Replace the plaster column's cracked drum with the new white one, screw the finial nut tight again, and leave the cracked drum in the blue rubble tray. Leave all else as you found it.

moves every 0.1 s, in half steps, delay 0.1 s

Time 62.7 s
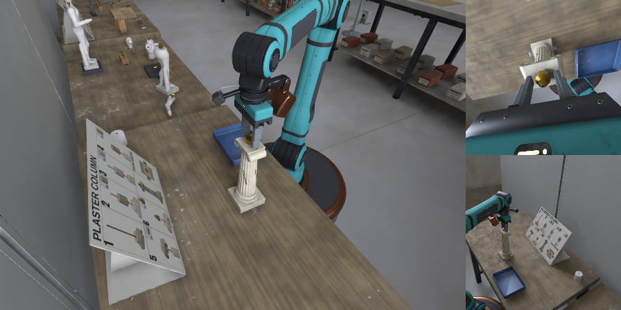C543 R518618389502600500457501590042

hold
R502498501500508500500
R502498501500542500500
R502498501500578500500
R500498500500606500500
R500498500500616500500
R500498500500618500500
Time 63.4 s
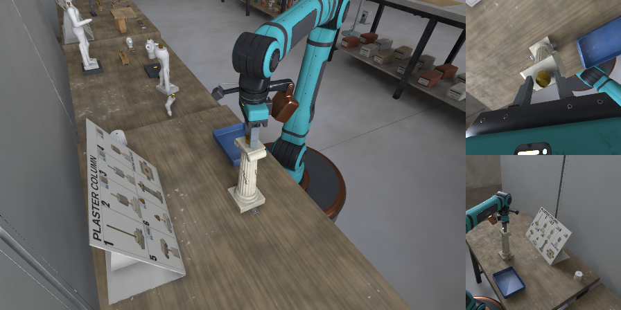C543 R518618389502600500499500600042

R502498502498620500500
R503498503498620500500
R502498504498620501500
R501498502499618498500
R500498500499618499500
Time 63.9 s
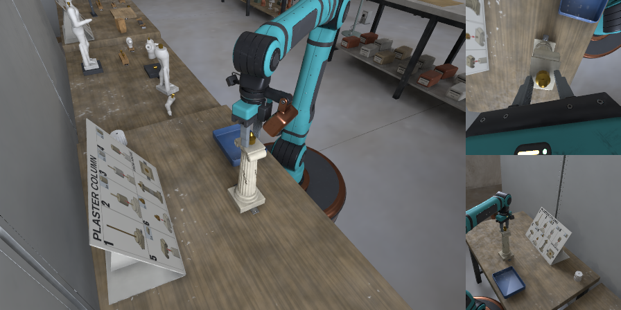C543 R518618389501600498575501566042

R500498500498618499500
R502498501500618500500
R502498501500618500500
R502498502500618500500
R500496502500620500500
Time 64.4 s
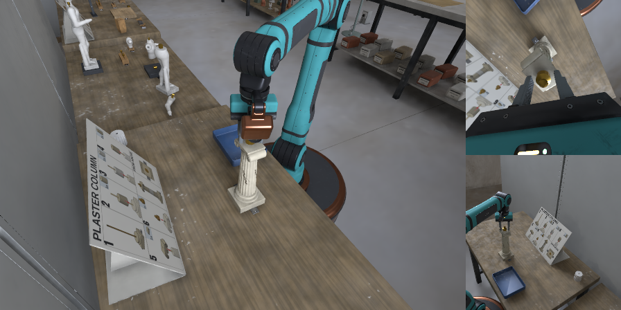C543 R518618389500600498599500486042

R500496502500620500500
R501498502500618500500
R501498502500614500500
R501498501500584500500
hold
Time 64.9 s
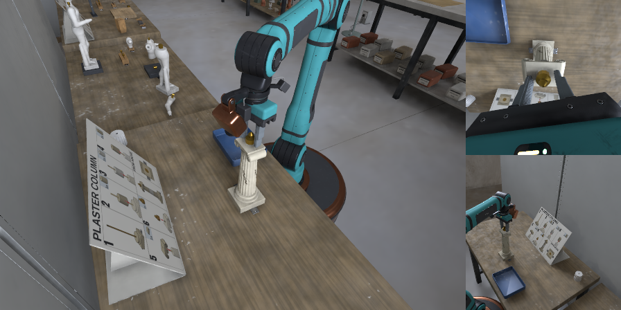C543 R517618389499600499555500416042

R501498503500516500500
hold
hold
hold
R502498501500500500495
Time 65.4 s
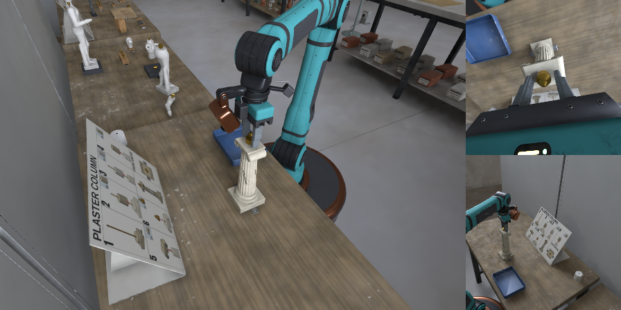C543 R517618389499600499543500410042

hold
R502498501500500500495
hold
R501498503500500500495
hold
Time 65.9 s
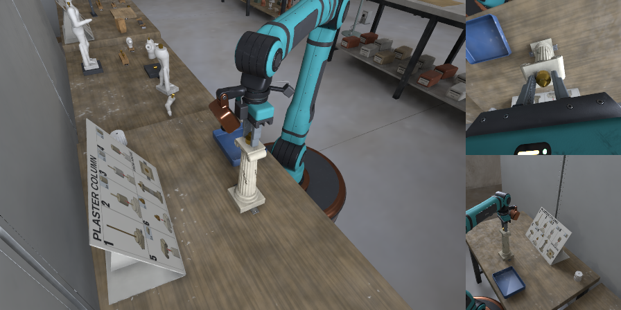C543 R517618389499600499543500410028

R499498502500500500495
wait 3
R502498501
hold
hold
R502498501499496502500
R502498501499462502500
R502498501499424502500
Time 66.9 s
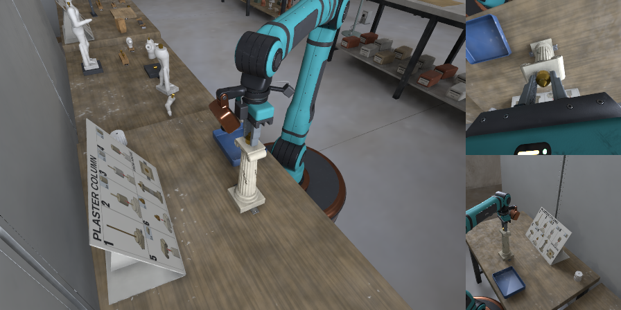C543 R518618389498600499544500410027

R502498501500390500500
R502498501500378500500
R501498501500374500500
R501498502500374500500
R501498502500374500500
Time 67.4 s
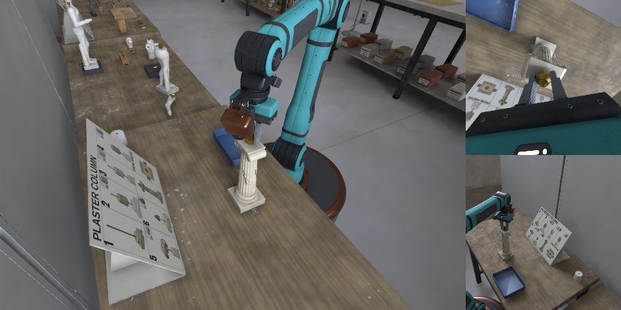C543 R518618389499600498595500468027

R500498502500374500500
R502498502500374500500
R502498502500374502500
R501498503499374502500
R502498501499374502500
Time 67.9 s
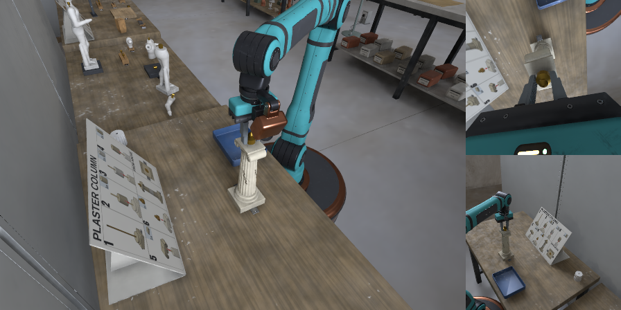C543 R518618389501600498583500555027

R502498501500374500500
R501498502500374500500
R501498502500374500500
R501498502500376500500
R500498502500404502500
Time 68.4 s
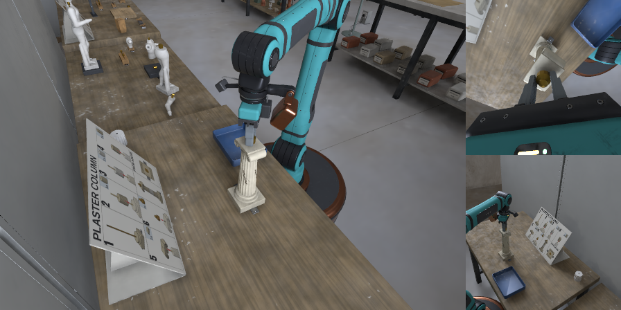C543 R518618389502600499507501600027

R502498502500442502500
hold
hold
hold
R501496502
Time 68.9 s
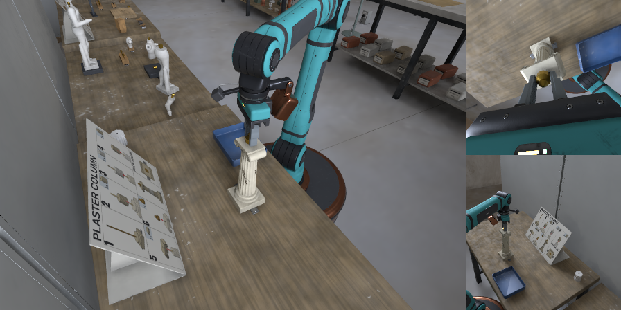C543 R518618389501600500473500596027

R501494502
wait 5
R499494502500500500515
hold
hold
R502500501
R502500501
hold
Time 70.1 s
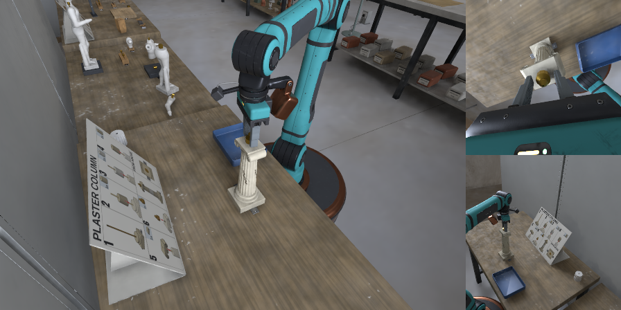C543 R518618389501600500473500596042

hold
R501500502499512502500
R502504501499524502500
R501504502499542502500
R500502500500558502500
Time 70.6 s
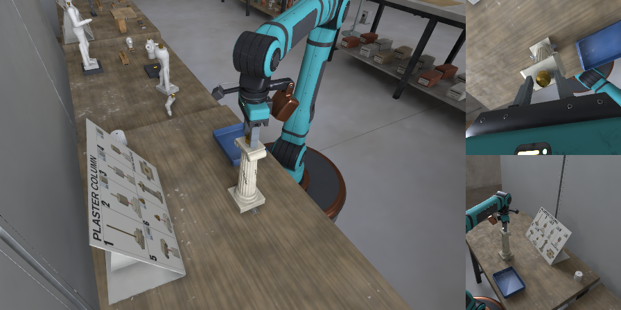C543 R518618389501600500484500599042

R500498502500584502500
R500498502500606500500
R500498502500622500500
R500498502500628500500
R503498501500630500500
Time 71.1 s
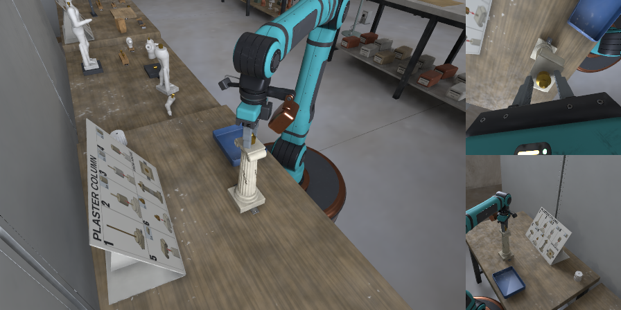C543 R517618389500600500554500584042

R503498501498630501500
R501498501499630501500
R500498503499630502500
R501498503500632500500
R501498502498632500500
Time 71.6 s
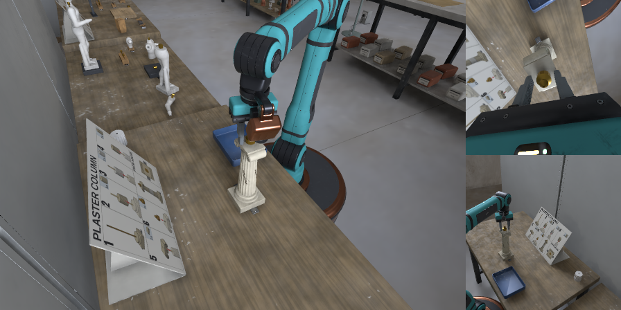C543 R517618389500600500600500505042

R502498502498632500500
R502498502500630500500
R503498501500630500500
R502498499500626500500
R503498500500610500500
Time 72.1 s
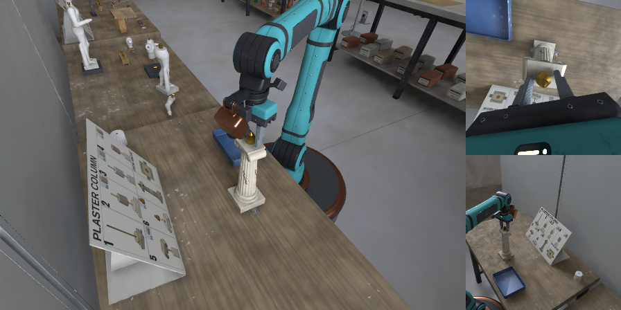C543 R517618389500600500562500422042

R502498501500586500500
R502498501500552500500
hold
hold
hold
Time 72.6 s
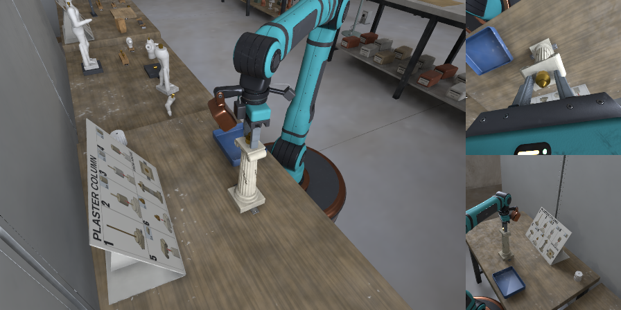C543 R518618389500600500527500404042

hold
R501498502500500500495
hold
R501498502500500500495
hold
R502498501500500500495
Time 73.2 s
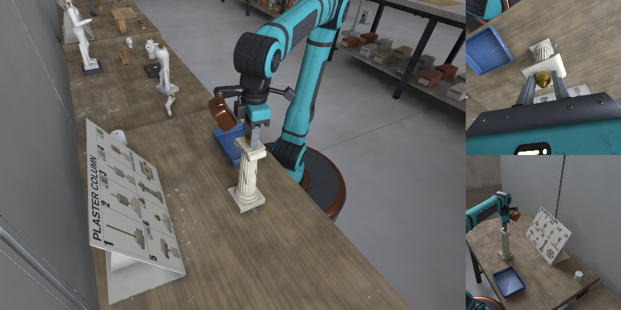C543 R518618389500600500527500404033

hold
R502498501500500500495
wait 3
R501498502499500502495
hold
hold
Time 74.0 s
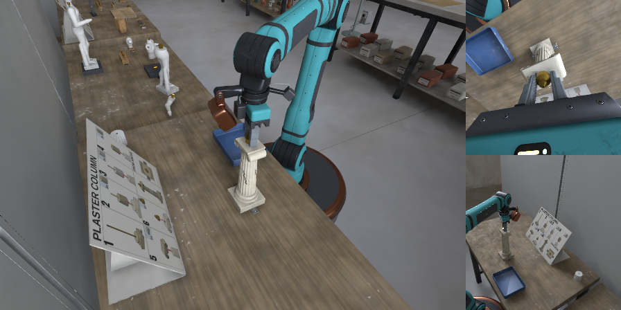C543 R518618389500600500527500404027

R501498502500500500500
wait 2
R502498501500498500500
R502498501500484500500
R502498501500466500500
R501498502500452500500
R501498503500448500500
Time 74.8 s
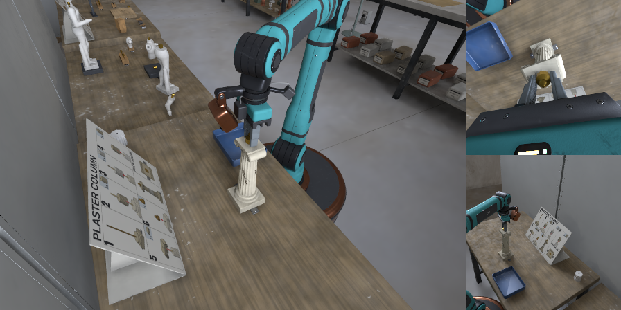C543 R518618389500600500541500409027

R499498502500446500500
R499498502500446500500
R502498501500446500500
R502498501500448500500
R501498501500448500500
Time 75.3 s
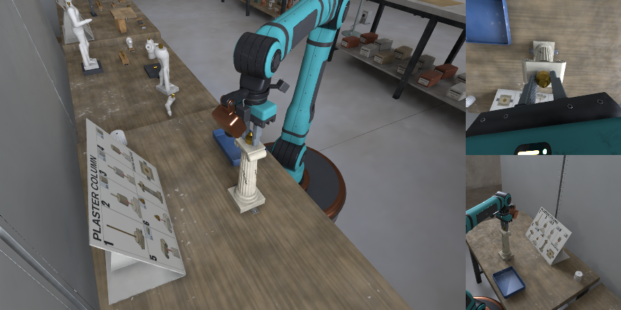C543 R518618389500600500573500432027

R501498501500448500500
R501498502500448500500
R501498502500448500500
R501498502500446500500
R501498502500456500500
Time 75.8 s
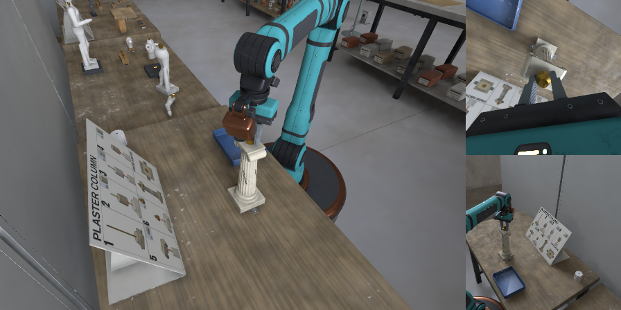C543 R517618389500600500593501464027

R501498502500472500500
hold
hold
hold
R500498502500494500500
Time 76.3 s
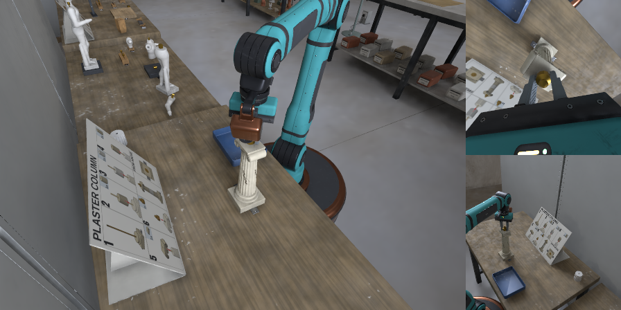C543 R517618389500600500597500476027

R500496502500460500500
R500496502500422500500
R502496502500392500500
R502498500500380500500
R502498500500378500500
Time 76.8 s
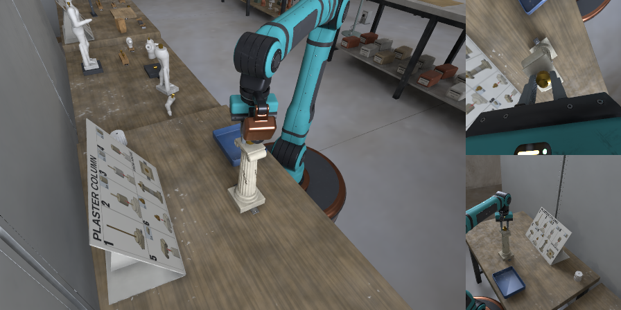C543 R518618389499600500596500528027

R500498500500376500500
R500498500500376500500
R500498503500376500500
R501498501500376500500
R501496502500376500500
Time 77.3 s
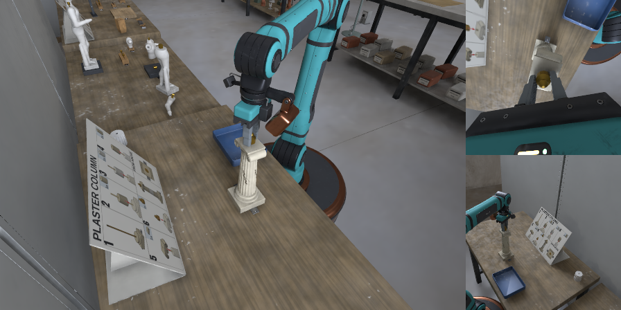C543 R518618389500600500538501592027

R501496502500376500500
R502496502500376500500
R502498502500394500500
R502498502502432500500
hold
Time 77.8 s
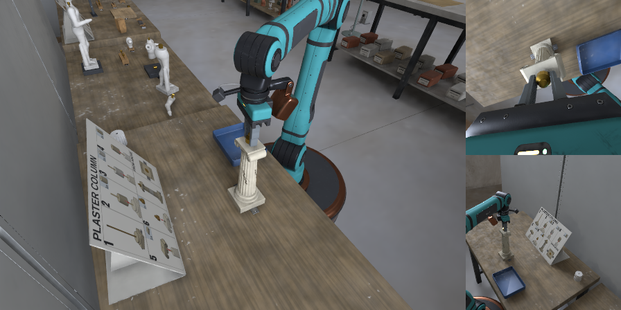C543 R518618389500600499460501592027

hold
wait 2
R501496503
R501494503
hold
R502496501
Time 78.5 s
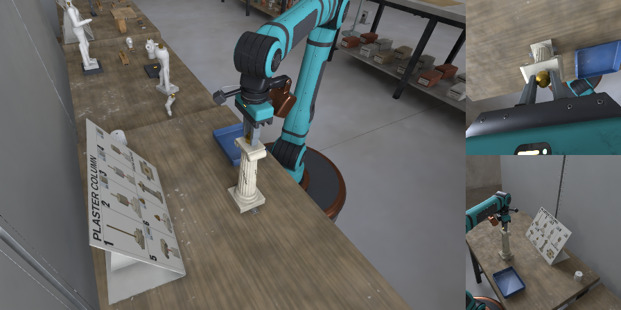C543 R518618389500600500457500590027

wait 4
R501496503
hold
R501494503
hold
hold
R502496501
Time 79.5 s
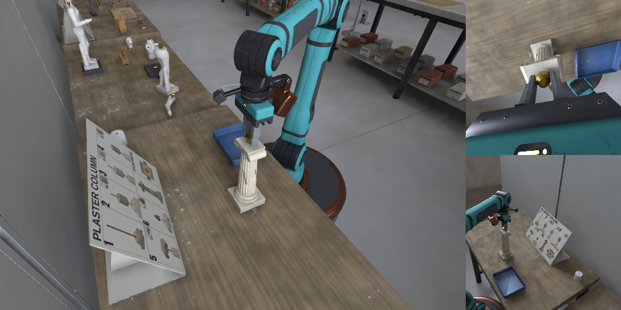C543 R518617389500600500457500590027

hold
hold
R501496503
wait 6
R502496501500500500490
R502492501
R502488501
R502484501
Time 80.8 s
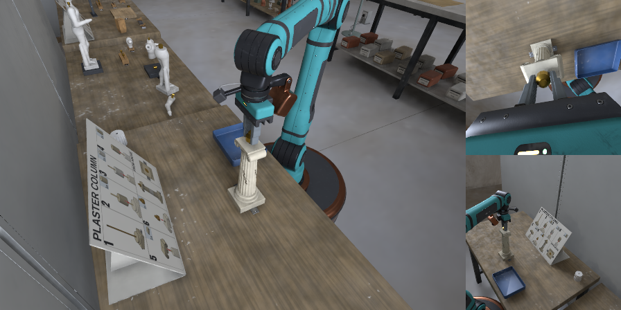C543 R518617389500600500457500590027

R502478501
R505474498500502500500
R512474493500506500500
R525480485498512499500
R539488474498520499500
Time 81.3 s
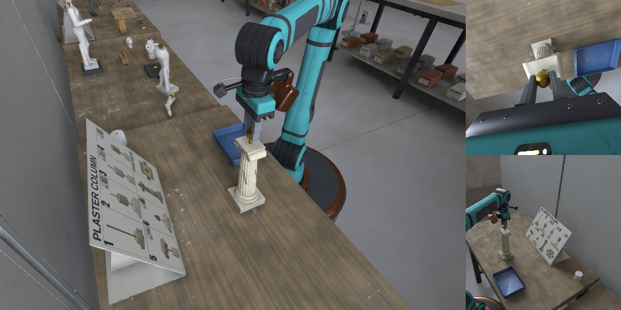C543 R519612388500600500459500591027

R552496466498528499500
R562500459500534500500
R569504455500536500500
R573504451500538500500
R574506448498540500500
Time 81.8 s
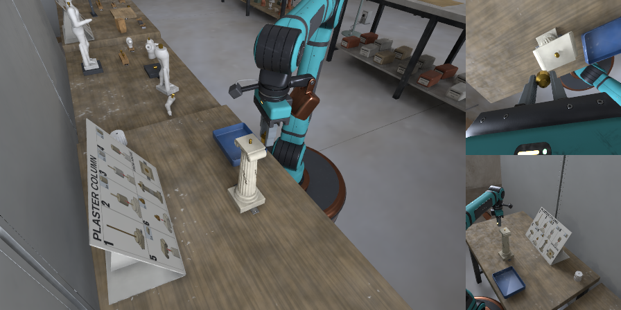C543 R530612380499600500479499598027

R575508445498542500500
R576510445498542498500
R574512447498542498500
R570514450498542498500
R562522458498542498500
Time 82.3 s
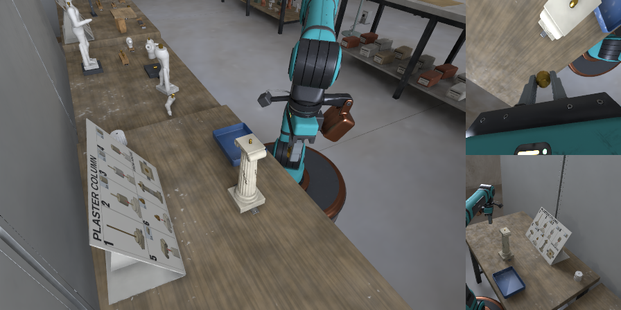C543 R545615369500600500509500600027

R552532464500542498500
R538544475500542500500
R528554481500542500500
R520562490498540501500
R516568492499540498500
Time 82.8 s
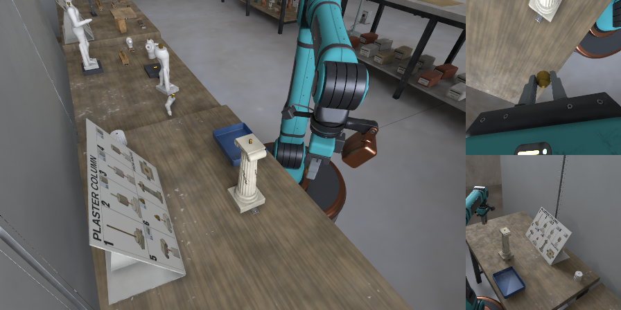C543 R554623362500600500539500592027

R515570493499542498500
R514572493500542500500
R514572492498542501500
R514570492498540501500
R514570492497542500500
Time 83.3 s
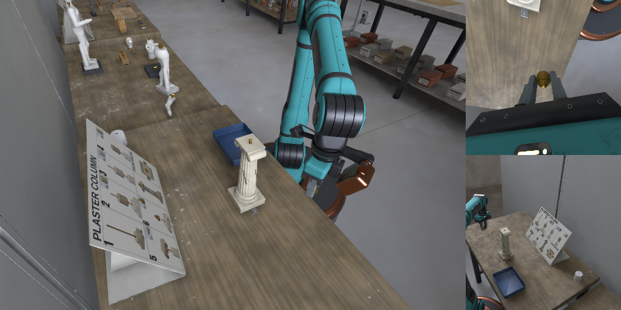C543 R557639360500600500564500577027

R513570491499540499500
R513570493500538500500
R511568494500532500500
R508568496500528500500
R506566499498522499500
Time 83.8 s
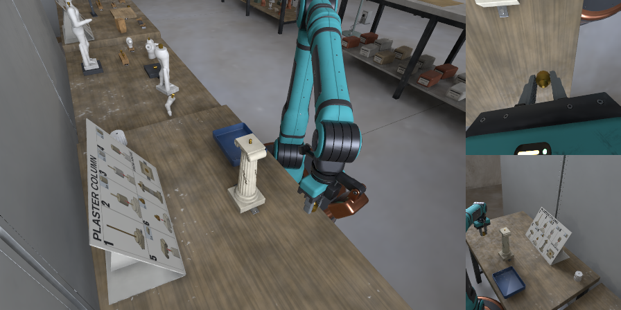C543 R560654357500600500583500556027

R503568502500516500500
R501566503500512500500
R499568502500508500500
R497566501498508499500
R498558504497506501500
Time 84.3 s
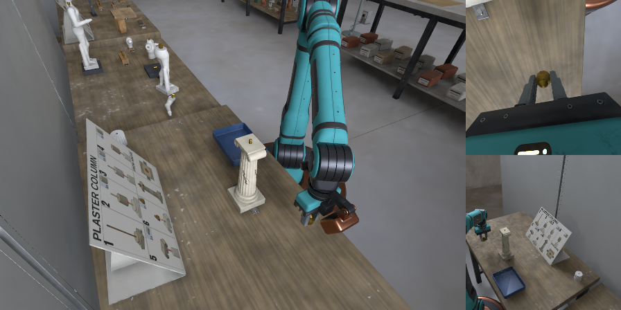C543 R560669357500600501588500547027

R501548503499506502500
R501532503
R500522500500502500500
R499510502
hold
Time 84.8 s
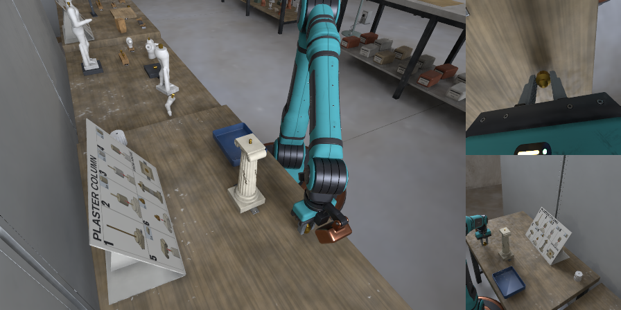C543 R560678357500600500590500544027

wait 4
R499496502
hold
hold
hold
R500498504
R500500504
hold
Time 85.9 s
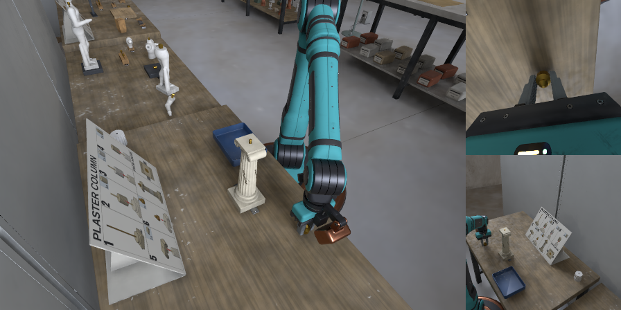C543 R560678357500600500590500544027

R499502502
R499502502
R499502502
R499500502
R499500502
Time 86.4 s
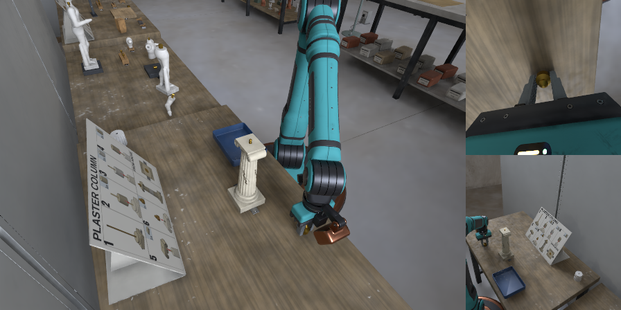C543 R560679357500600500590500544027

R499502502
R501502503
R501502503
R502500501
R500502500
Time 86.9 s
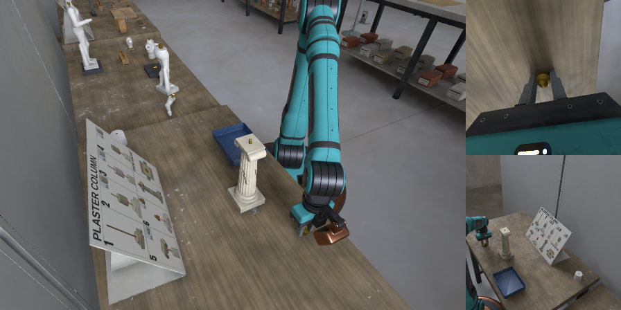C543 R560680357500600500590500544027

hold
R499502502
R501502503
hold
R501498503
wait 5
R499498502500500500518
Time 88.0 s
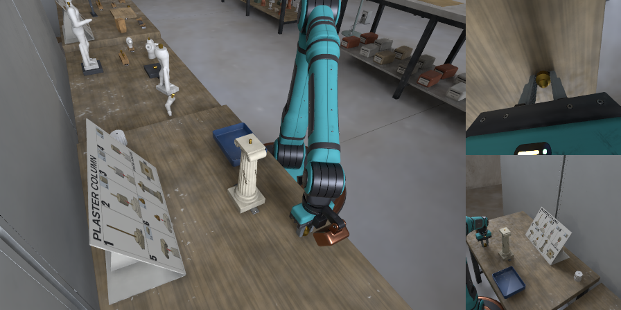C543 R560681357500600500590500544027

hold
hold
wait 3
R501492503
R501486503
R501476503
